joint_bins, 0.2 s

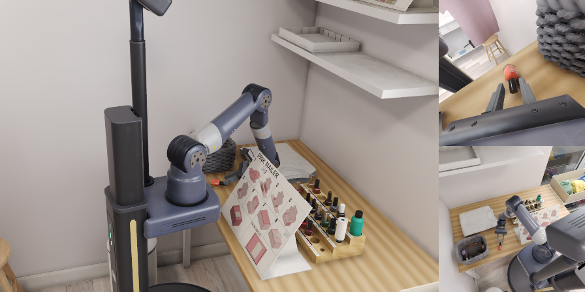R joints -15 72 80 40 78 21, 352 225 37, -71 46 -54, 54 84 0, 33. Torso joints 534. Base. Camera -482 -1271 1034, 42 80 -44, 89 -45 4

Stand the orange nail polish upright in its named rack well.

127 129 129 129 126 127 77 128 128 128 128
